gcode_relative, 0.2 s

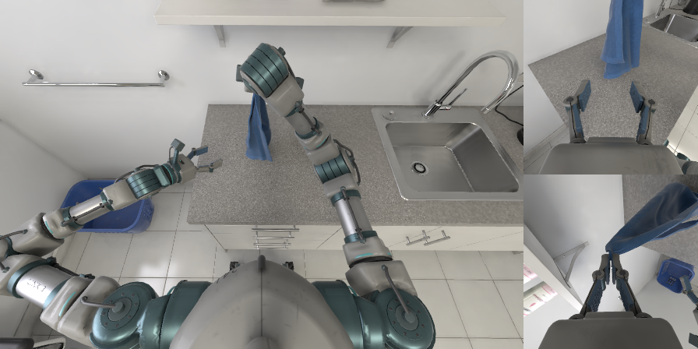R 579 27 1304, 77 13 -63, -64 12 -76, 2. L 468 168 1099, 66 -66 -36, -71 -71 0, 65. Base. Head 0 60. Camera 69 4 1675, 50 0 -87, 0 -100 0

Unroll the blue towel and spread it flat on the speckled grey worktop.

T1 G91 G1 X0.0 Y0.0 Z0.0 A0.0 B0.0 C0.0 S0.0
